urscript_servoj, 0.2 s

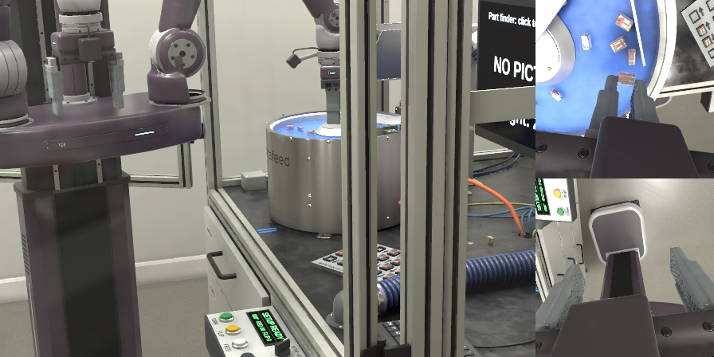R joints -19 -2 9 117 0 55 19, 336 -93 402, 0 0 -100, 0 -100 0, 94. L joints 78 13 28 105 -1 34 -23, 128 530 266, 0 1 -100, 82 -58 -1, 17. Torso joints 777. Base. Camera 1789 -535 673, -85 46 -27, 48 88 -4
servoj([-0.3303, -0.0313, 0.1633, 2.0478, -0.0004, 0.9625, 0.3304]) # right
rq_move(0) # right
servoj([1.3695, 0.2245, 0.4805, 1.8382, -0.0093, 0.5921, -0.4039]) # left
rq_move(208) # left
set_torso([0.777])
set_base([0.000, 0.000, 0.0000])

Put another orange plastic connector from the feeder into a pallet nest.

servoj([-0.3321, -0.0299, 0.1630, 2.0462, -0.0003, 0.9633, 0.3321]) # right
servoj([1.2541, 0.2328, 0.4541, 1.8087, -0.0081, 0.6502, -0.3419]) # left
rq_move(217) # left
set_base([0.000, 0.000, -0.0003])
